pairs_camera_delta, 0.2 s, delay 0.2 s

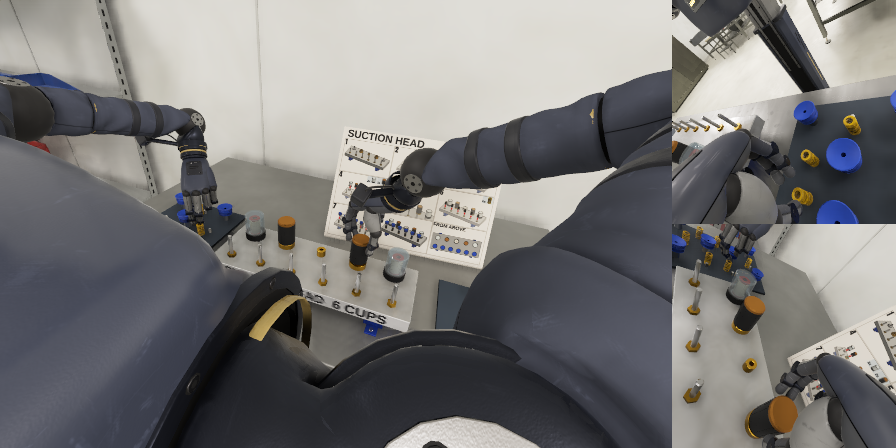R 51 36 624, -8 83 55, -51 -51 69, 45, tips 15 17 124, 24 77 126, 6 77 125, -10 40 66, -22 39 59. L -349 -23 758, -8 83 55, -36 -54 76, 24, tips 15 -27 124, 23 -66 126, 6 -66 125, -10 -40 66, -21 -39 59. Base. Camera 489, 8 -83 -55

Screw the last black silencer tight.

R: position x=+1 y=+1 z=+1 rotation rx=+2.0 ry=-20.0 rz=-12.9 grip=+1 thumb thumb_x=+0 thumb_y=-1 thumb_z=+0 index index_x=+0 index_y=+1 index_z=+0 middle middle_x=+0 middle_y=+0 middle_z=+0 ring ring_x=+0 ring_y=+0 ring_z=+0 little little_x=+0 little_y=+0 little_z=+0 | L: position x=+1 y=+0 z=+0 grip=+1 thumb thumb_x=+0 thumb_y=+0 thumb_z=+0 index index_x=+0 index_y=+0 index_z=+0 middle middle_x=+0 middle_y=+0 middle_z=+0 ring ring_x=+0 ring_y=+0 ring_z=+0 little little_x=+1 little_y=+0 little_z=-1 | base forward=+0 left=+0 turn_left=+0.0
